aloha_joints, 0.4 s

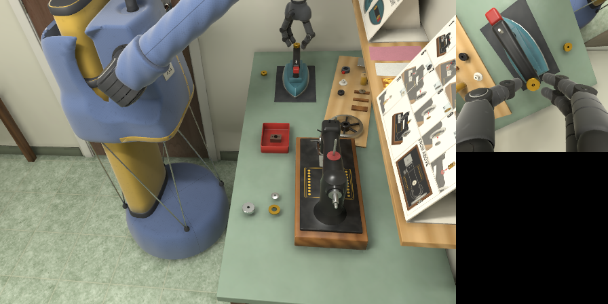R joints 129 -8 -108 96 -61 36 47, 597 292 940, 0 0 -100, -87 49 0, 38, tips 0 -31 176, 15 30 178, -15 29 178. Torso joints 480. Base. Camera 702 -1211 1801, -21 68 -70, 97 21 -9
[2.259, -0.133, -1.891, 1.683, -1.065, 0.630, 0.814, 0.25, 0.000, -0.031, 0.176, 0.015, 0.030, 0.178, -0.015, 0.029, 0.178, 0.480, 0.000, 0.000, 0.000]

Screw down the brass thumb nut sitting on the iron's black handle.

[2.348, -0.163, -1.992, 1.698, -0.898, 0.687, 0.043, 0.25, 0.000, -0.030, 0.177, 0.015, 0.030, 0.178, -0.015, 0.029, 0.178, 0.481, 0.000, 0.000, 0.000]
